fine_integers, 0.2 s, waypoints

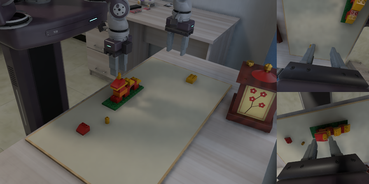R 299 37 141, 0 0 -100, -1 100 0, 38. L 406 260 174, 0 0 -100, -100 -1 0, 49. Base. Camera 791 -567 583, -46 69 -57, 81 58 5
29864,3681,14080,-193,31409,77,3795,40626,25961,17419,22341,-22059,28,4897,0,0,0

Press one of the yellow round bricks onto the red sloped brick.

30794,1901,13057,-187,31408,60,3795,40642,25951,17404,22343,-22060,17,4897,1,0,0
